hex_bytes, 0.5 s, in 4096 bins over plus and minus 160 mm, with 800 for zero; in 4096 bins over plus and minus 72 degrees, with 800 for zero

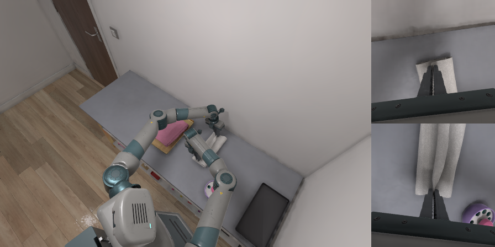R 68 1240 550, 20 97 -14, 75 -24 -62, 4. L 216 1242 740, 25 96 -8, 73 -24 -64, 4. Base. Camera 1283, -1 83 56, 100 1 0

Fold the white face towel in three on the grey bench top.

8007BA7F1800800800FC68067F97F9800800800FBB800800800
